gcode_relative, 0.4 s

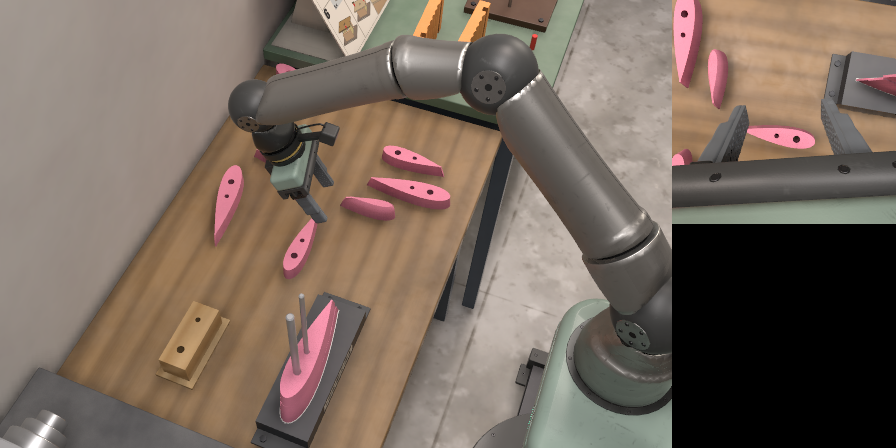R 563 -82 950, -41 -10 -91, -25 97 1, 66. Base. Camera 221 639 1985, 24 -53 -81, -92 -38 -2

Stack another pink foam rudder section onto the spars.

G91 G1 X26.1 Y-14.8 Z-2.1 A0.1 B0.1 C16.2 S65.8
